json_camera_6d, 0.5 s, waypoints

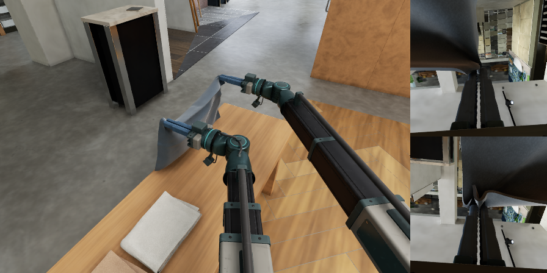R 74 -241 993, -86 -33 40, -52 55 -66, 3. L -114 -41 759, -85 -33 42, -53 54 -65, 4. Camera 1158, -2 -77 -63
{"right": {"position": [0.074, -0.241, 0.993], "rotation": [-0.001, 0.769, 0.639, -0.517, 0.547, -0.659], "gripper": 0.003}, "left": {"position": [-0.114, -0.041, 0.759], "rotation": [0.012, 0.771, 0.637, -0.533, 0.544, -0.648], "gripper": 0.004}}

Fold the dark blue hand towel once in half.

{"right": {"position": [0.148, -0.156, 1.008], "rotation": [0.274, 0.834, 0.478, -0.519, 0.547, -0.657], "gripper": 0.000}, "left": {"position": [-0.042, 0.046, 0.770], "rotation": [0.284, 0.834, 0.474, -0.526, 0.549, -0.650], "gripper": 0.005}}
